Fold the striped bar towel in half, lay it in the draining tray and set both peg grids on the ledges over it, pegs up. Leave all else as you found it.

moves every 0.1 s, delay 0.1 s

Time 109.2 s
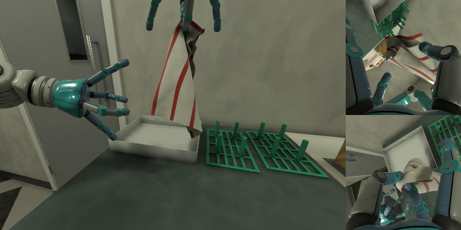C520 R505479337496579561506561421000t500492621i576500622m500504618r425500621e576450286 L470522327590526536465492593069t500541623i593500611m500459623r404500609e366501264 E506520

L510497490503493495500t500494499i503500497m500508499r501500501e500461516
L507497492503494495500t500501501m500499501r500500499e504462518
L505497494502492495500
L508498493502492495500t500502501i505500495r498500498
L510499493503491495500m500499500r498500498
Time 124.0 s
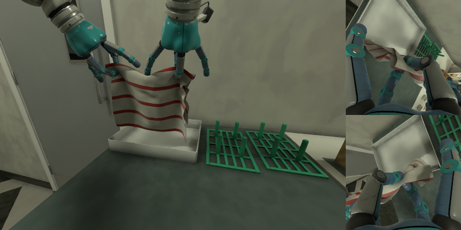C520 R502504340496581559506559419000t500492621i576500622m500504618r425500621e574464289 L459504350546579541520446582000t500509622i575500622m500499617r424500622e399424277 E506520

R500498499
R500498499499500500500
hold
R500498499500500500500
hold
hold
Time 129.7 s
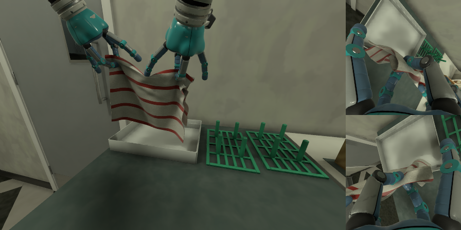C520 R502506340483580557511559420000t500492621i576500622m500504618r425500621e579466288 L460499350537580548520443580000t500509622i575500622m500499617r424500622e405418275 E506520

R500500500501494504500 L500486499503497504500e510489493
R500500500501494504500 L501486500503497504500
R501500500500493504500 L502486500502497504500e509492494
R502500500500494503500 L501486500503497503500e507493494
R501500500500495503500 L501488499503497503500e506494494
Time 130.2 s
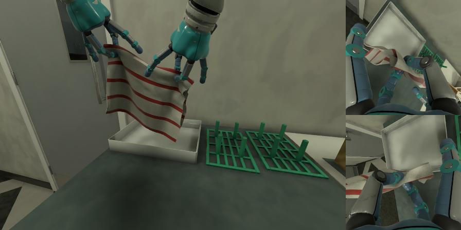C520 R502507341470578555516561422000t500492621i576500622m500504618r425500621e586470287 L460491351527580554519441578000t500509622i575500622m500499616r424500622e410411270 E506520

R499499499500495503500 L500490498502497503500
R500499499500496503500 L501491498502498502500e505495496
R501498500500497502500 L501492499502498502500
R500499500500497501500 L501494499e502499499
R500499499500498501500 L501495499500499501500
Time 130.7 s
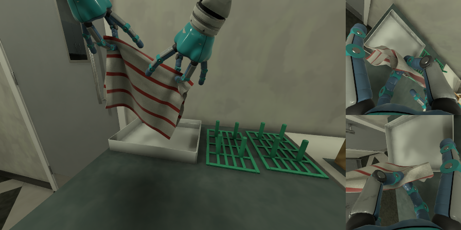C520 R502507341463577552519561423000t500492621i576500622m500504618r425500621e589472287 L460488351522579557519439577000t500509622i575500622m500499616r424500622e413409268 E506520

L500496500
hold
hold
hold
hold
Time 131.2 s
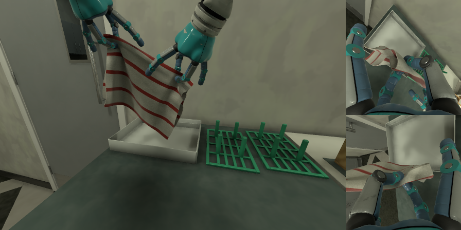C520 R502507341462577552519561423000t500492621i576500622m500504618r425500621e589473287 L460487351521579557519439577000t500509622i575500622m500499616r424500622e413409268 E506520

hold
hold
hold
hold
hold
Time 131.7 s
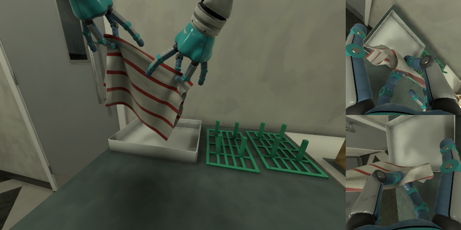C520 R502507341462577552519561423000t500492621i576500622m500504618r425500621e589473287 L460487351521579557519439577000t500509622i575500622m500499616r424500622e413409268 E506520

hold
hold
hold
hold
hold
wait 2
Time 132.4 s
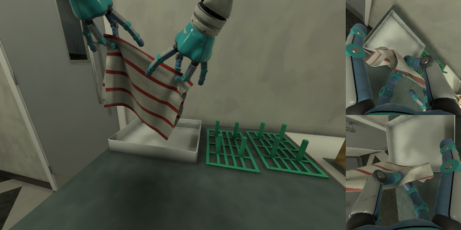C520 R502507341462577552519561423000t500492621i576500622m500504618r425500621e589473287 L460487351521579557519439577000t500509622i575500622m500499616r424500622e413409268 E506520

hold
hold
hold
hold
hold
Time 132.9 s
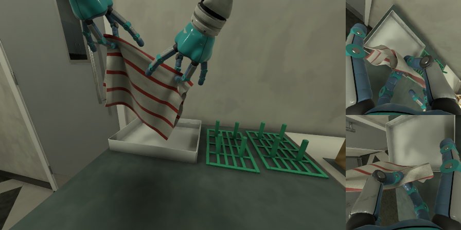C520 R502507341462577552519561423000t500492621i576500622m500504618r425500621e589473287 L460487351521579557519439577000t500509622i575500622m500499616r424500622e413409268 E506520

hold
hold
hold
R500498501 L500499500501500500500e497502502
R500497502 L500500501
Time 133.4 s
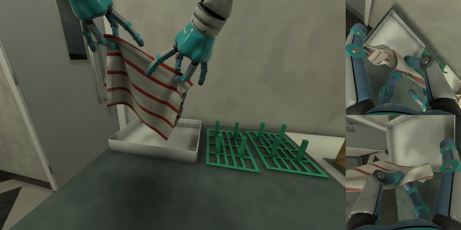C520 R502507341462577552519561423000t500492621i576500622m500504618r425500621e589473287 L460487351521579557519439577000t500509622i575500622m500499616r424500622e413409268 E506520

R501497504501501499500 L499501503
R502497505 L500502505500501499500e494507507
R502498506502501499500 L501503506501501499500e492509508
R502498507502502499500 L500503507
R502497507502502499500 L500503508501500499500e497509508
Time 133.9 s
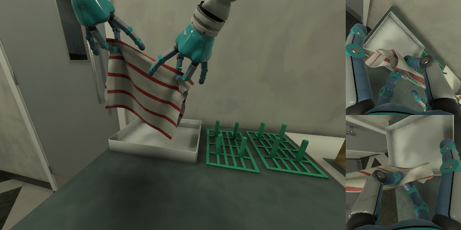C520 R503507345464576554519563424000t500492621i576500622m500504618r425500621e589472287 L461489354523578558519438576000t500509622i575500622m500499616r424500622e410412271 E506520

R503496508503502499500 L501504509501501499500
R504496509503503499500 L501506510502501498500e494512511
R505496511503503498500 L501508512502501498500e493515513
R505497513504503498500 L501508513502501498500e494517514
R505498514504503499500 L502508515502501499500e495518514
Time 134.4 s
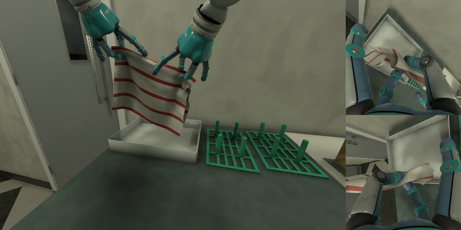C520 R505506350469574559517566427000t500492621i576500622m500504618r425500621e587472287 L461494360525576560518436574000t500509622i575500622m500500616r424500622e408418277 E506520

R505499514504503499500 L503508515503501498500e496518514
R505499514504503499500 L503508516503501498500e496519514
R504500515505502499500 L503508516503501498500e497520514
R503501515505502499500 L502510516503501499500e498520513
R503503515504503499500 L503510516503501499500
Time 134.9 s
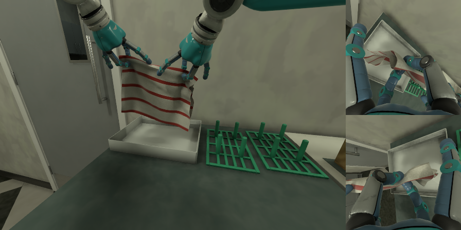C520 R508507359474570567515571431000t500492621i576500622m500504618r425500621e585472288 L463499369529573562518432571000t500509622i575500622m500500616r424500622e406428284 E506520

R504504515504503500500 L503510516503501498500
R504505515504502500500 L503510515503500498500
R505505515505502500500 L503510515503500498500
R504505515505502500500 L503510516504501499500
R503506515505502500500 L503510517504501499500e505518511
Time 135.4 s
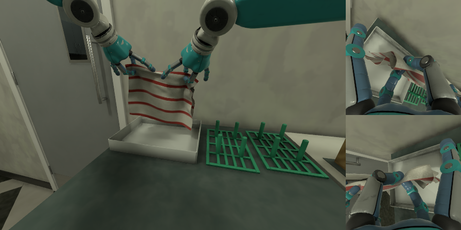C520 R510510368477564573512576436000t500492621i576500622m500504618r425500621e582475288 L464505378531569566516428567000t500509622i575500622m500500616r424500622e408436290 E506520

R503506516505502500500 L503509517504501498500e502521511
R503506518505502500500 L503509517504500498500
R504506517505501500500 L504509516504500499500
R506506515505501500500 L505508515504501498500
R506506515505502500500 L504509515504501498500
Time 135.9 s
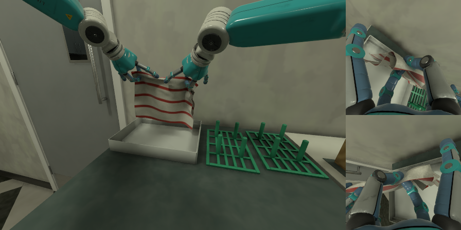C520 R512514378479558579510582443000t500492621i576500622m500504618r425500621e579479289 L466512388534563570515423562000t500509622i575500622m500500616r424500622e411446296 E506520

R504506514505501500500 L503509515504500499500e505521507
R503506513505501500500 L502508514504500499500
R503506512504501500500 L502506513504500499500
R501505510503501501500 L502504511504500499500
R502505508503501501500 L502503509503500499500
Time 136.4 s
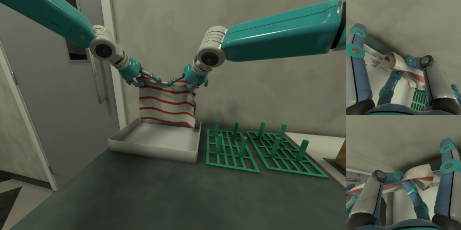C520 R514518386481551584509586449000t500492621i576500622m500504618r425500621e575483289 L468516396536557574514419557000t500509622i575500622m500500616r424500622e415455299 E506520

R502504507503500500500 L502502508
R502503506503500500500 L501502508502500500500
R502501505 L501502505502500500500
R500501503501500500500 L501500503502500499500
R500499501501500500500 L500499501
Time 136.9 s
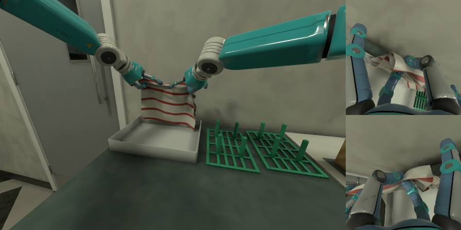C520 R515520390481548586508588453000t500492621i576500622m500504618r425500621e572486289 L469519400536554576513417554000t500509622i575500622m500500616r424500622e418460301 E506520

hold
hold
hold
hold
hold
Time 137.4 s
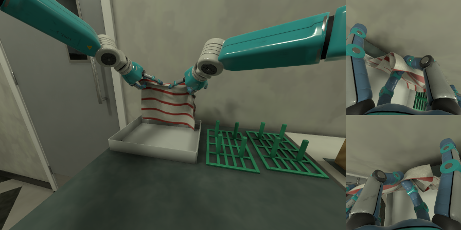C520 R515520390481547586507588453000t500492621i576500622m500504618r425500621e571486289 L469519400536554576513416553000t500509622i575500622m500500616r424500622e418461301 E506520

L500498499
hold
hold
hold
hold
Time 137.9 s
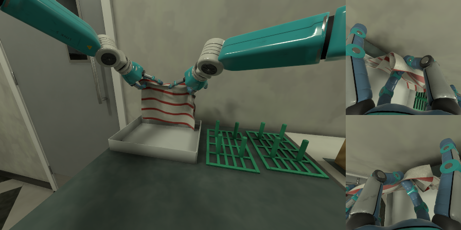C520 R515520390481547586507588453000t500492621i576500622m500504618r425500621e571486289 L469519401536554576513416553000t500509622i575500622m500500616r424500622e418461301 E506520

hold
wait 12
R500499500 L500499500
R500499501 L500500500
R500500502 L500502501
R500501502 L500504501
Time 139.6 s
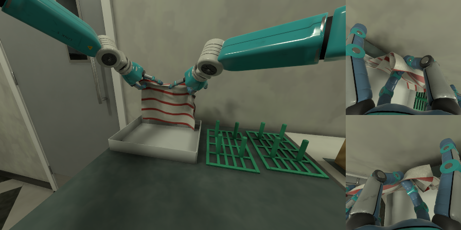C520 R515521391481547586507588453000t500492621i576500622m500504618r425500621e571486289 L469519401536554576513416553000t500509622i575500622m500500616r424500622e419461301 E506520

R501502501 L501506501
R501502500 L501505501
R501502500 L500505501500500500500
R500502499 L500506501
R500503499 L500507500
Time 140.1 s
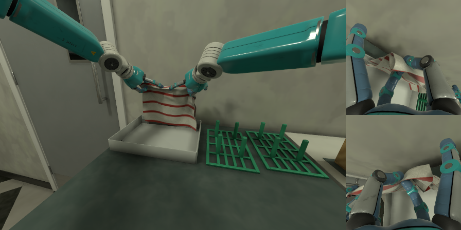C520 R515523392481547586507588453000t500492621i576500622m500504618r425500621e569487289 L469523402536554576513416553000t500509622i575500622m500500616r424500622e420465302 E506520

R501504499 L501506500
R501505498 L500505498
R499504497499500500500 L499505497499500500500
R498504495 L498505495
R498504493498501499500 L499505492498501501500e493503499
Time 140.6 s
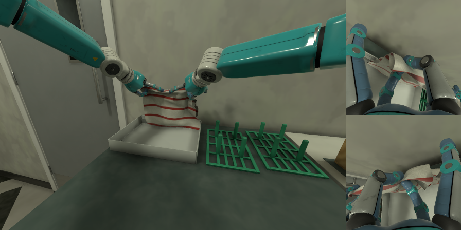C520 R515526391481548586508588452000t500492621i576500622m500504618r425500621e569488288 L469527402536555575513417554000t500509622i575500622m500500616r424500622e421468302 E506520

R498504492498501499500 L499505490498501501500
R497502491498501499500 L498504490498501501500e490503499
R497503490497501499500 L497504490497501501500
R497504490497500499500 L497505489
R497504490498500499500 L498504489498501500500
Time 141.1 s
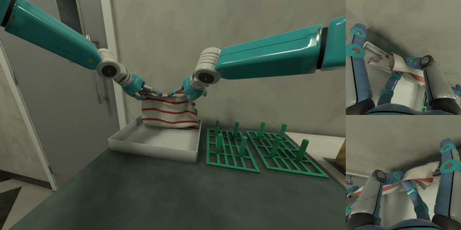C520 R514528387483552584508585448000t500492621i576500622m500504618r425500621e570489288 L468530397537559572515420557000t500509622i575500622m500500616r424500622e416468301 E506520

R498505490498501499500 L498505489497501500500
R497505491497501500500 L499505490497500501500
R497506491497500500500 L498506491498500501500
R498506491497500499500 L498506491498501501500
R499506491497501499500 L498505491498501501500
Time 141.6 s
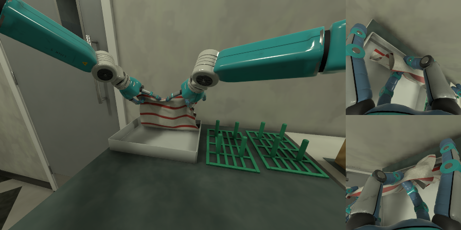C520 R513532382484556581509583444000t500492621i576500622m500504618r425500621e571490288 L467534392537562569517422561000t500509622i575500622m500500616r424500622e413467301 E506520

R498505491497501499500 L499504491498500501500
R498506492497501499500 L498505491497500501500
R498506491497501499500 L498506491
R497506490497501499500 L498505491498501501500
R498506491497501499500 L497506490497501501500
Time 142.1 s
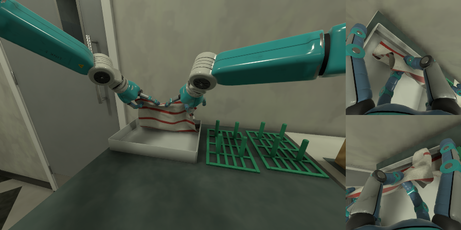C520 R512536378487561578509579439000t500492621i576500622m500504618r425500621e571491288 L466538388536566566518425564000t500509622i575500622m500500616r424500622e411467300 E506520

R498505492497500499500 L498504490498500501500
R499505493497501499500 L497505490498500501500
R499505493497501500500 L497505491498500501500
R499504494497501500500 L498504493498500501500
R499502495 L499503495
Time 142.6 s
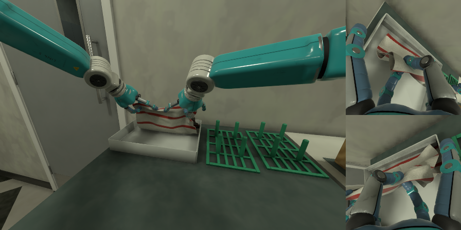C520 R511540374489566574509575435000t500492621i576500622m500504618r425500621e571492288 L465542383535569563520429567000t500509622i575500622m500500616r424500622e409467300 E506520

R498501495499500499500 L500502496499501500500
R499501496
L500499498
R500499498
hold
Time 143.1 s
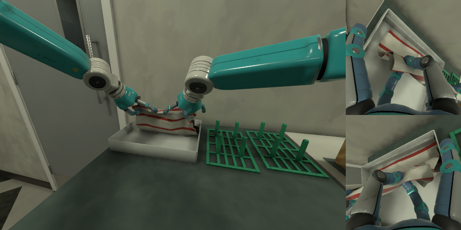C520 R511541373490567573510574434000t500492621i576500622m500504618r425500621e571492287 L465543382536570562521430568000t500509622i575500622m500500616r424500622e409467300 E506520

R500498499
hold
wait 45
R500499498499500500500 L500499498
R499500497 L499500496499500501500
R498502495499501500500 L498502495
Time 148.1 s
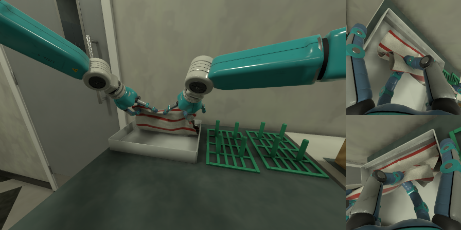C520 R511542372490568573510574433000t500492621i576500622m500504618r425500621e571492287 L465543382535570562521430568000t500509622i575500622m500500616r424500622e409467300 E506520

R498504493498501499500 L498503494498500501500
R498505491498501499500 L497504492498500501500
R497505490498500499500 L498504491498500501500
R497506489497500499500 L497506489497500501500
R496506489497501499500 L496507489497500502500
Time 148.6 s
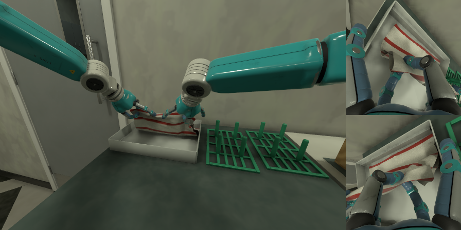C520 R509545369492570571510571430000t500492621i576500622m500504618r425500621e570493287 L463546378534573559522433571000t500509623i575500622m500500616r424500622e407467299 E506520

R496507488497501498500 L496508489497500502500
R496507488497501498500 L496507490497500501500
R496506489496501499500 L497506490497500501500
R496506489496500499500 L497506490497500501500
R496506489497500499500 L496506490497500501500
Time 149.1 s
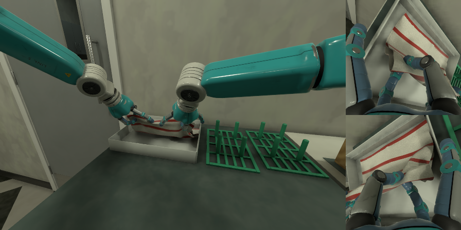C520 R507549363495575566510566426000t500492621i576500622m500504618r425500621e569495287 L462551373532577555524437574000t500509623i575500622m500500617r424500622e406467299 E506520

R496506490497501499500 L496506490497500501500
R496506490497501499500 L497506490497500501500
R496506490497500499500 L497505490498500501500
R496505491497500499500 L497504491498500501500
R497503492497500500500 L498504492498500501500
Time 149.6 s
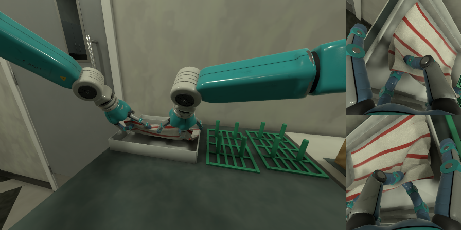C520 R505554358496579562511562422000t500492621i576500622m500504618r425500621e567496286 L460555368531580551525442577000t500510623i575500622m500500617r424500622e404468298 E506520

R498503492498500500500 L498503493498500501500
R499502494498500499500 L498502494
R498502495 L498500496499500500500
R498500497499500500500
L500499499
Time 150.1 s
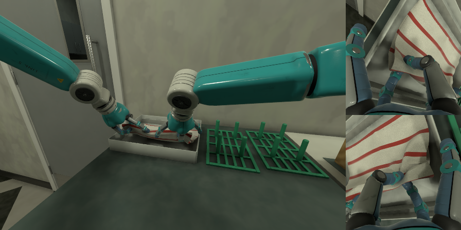C520 R504556355497581559512559420000t500492621i576500622m500504618r425500621e567497286 L458557365530582548525444579000t500510623i575500622m500500617r424500622e403468298 E506520

hold
R500499499
hold
hold
L500498499
R500498499
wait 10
L500498499500501500500
R500498499 L499498499499506499500
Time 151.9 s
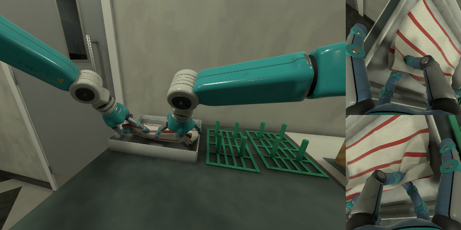C520 R504556354497581558512558420000t500492621i576500622m500504618r425500621e566497286 L459557365530582548525444579000t500510623i575500622m500500617r424500622e403468298 E506520

R500497498m500475478 L499496500499510499500m500523479
R500496498500501500500t500515489i505500497m500482486r495500498 L498495500500510498500t500481487i505500498m500516488r495500498e494502498
R501496498500502500500t500502498i512500493m500498499r487500493 L498496498500509498500t500494496i512500494m500499500r488500494
R501496497500503500500t500487502i518500488m500517505r484500490 L498495497t500512500i516500491m500480506r485500491
R501495496500503500500t500491502i516500489m500514505r487500491 L497495496500502500500t500506501m500484507r488500492
